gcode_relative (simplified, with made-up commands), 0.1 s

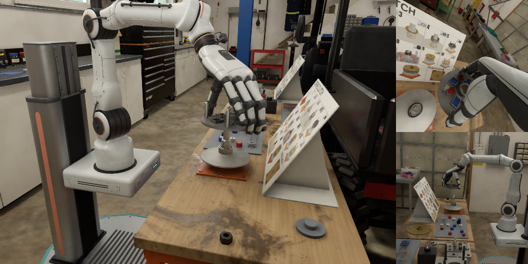R 553 -211 196, 1 -1 -100, 86 -51 1, 136, tips 21 -20 173, 31 154 175, 6 154 176, -17 149 173, -40 146 147. Base. Camera 647 -954 419, -23 91 -33, 97 25 1

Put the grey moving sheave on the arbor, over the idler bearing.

G91 G1 X-3.3 Y15.5 Z-1.2
M100 (thumb) 1.1 -0.3 -0.1
